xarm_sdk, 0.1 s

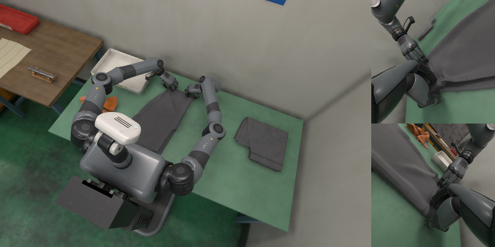R 686 -48 19, 9 7 -99, -4 100 7, 35, tips 17 21 124, 26 73 125, 6 72 125, -15 72 121. L 678 118 20, 9 -5 -99, -3 100 -6, 35, tips 17 -21 124, 26 -72 125, 6 -73 124, -15 -73 121. Base. Camera -66 -240 1162, 43 12 -90, 40 -91 8
right.set_servo_cartesian([685.8, -47.6, 19.2, 176.1, 5.4, -177.9])
right.set_gripper_position(312)
right.move_thumb(17.0, 20.7, 123.7)
right.move_index(25.9, 72.7, 124.6)
right.move_middle(5.6, 72.3, 125.0)
right.move_ring(-14.9, 72.5, 121.5)
left.set_servo_cartesian([677.7, 117.7, 20.1, -176.7, 5.3, -177.9])
left.set_gripper_position(312)
left.move_thumb(17.0, -21.0, 123.8)
left.move_index(25.8, -72.4, 124.8)
left.move_middle(5.6, -73.0, 124.2)
left.move_ring(-14.9, -72.7, 121.2)
base.move(0.0, 0.0, 0.0)

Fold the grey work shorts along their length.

right.set_servo_cartesian([686.9, -44.7, 15.0, 176.5, 5.2, -177.9])
right.set_gripper_position(227)
right.move_thumb(17.0, 25.7, 123.7)
right.move_index(25.9, 67.7, 124.6)
right.move_middle(5.6, 66.2, 125.0)
right.move_ring(-13.8, 66.5, 120.5)
left.set_servo_cartesian([678.8, 115.9, 14.9, -177.1, 5.1, -177.9])
left.set_gripper_position(231)
left.move_thumb(17.0, -25.7, 123.8)
left.move_index(24.8, -67.4, 124.8)
left.move_middle(5.6, -69.9, 124.2)
left.move_ring(-14.9, -66.7, 121.2)
